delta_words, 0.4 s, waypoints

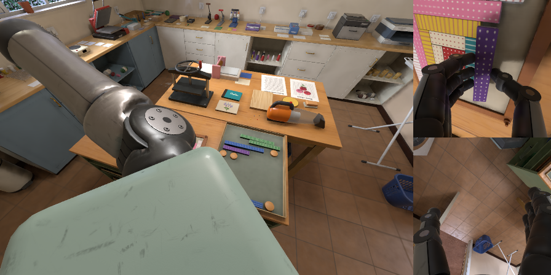R 462 285 -247, 0 100 0, -44 0 90, 126, tips 0 -75 145, 23 74 147, 0 74 147, -23 74 147. L -249 667 468, 30 95 -8, -92 31 22, 21, tips 0 21 145, 23 -18 147, 0 -18 146, -23 -19 146. Base. Head 64 52. Camera 728, 0 79 62, 100 0 0

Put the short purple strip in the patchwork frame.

R away 1 L left 3 down 28 away 1 tipaway 0 close 15t500490497i500505498m500506498r500505499 B500500500 E500500
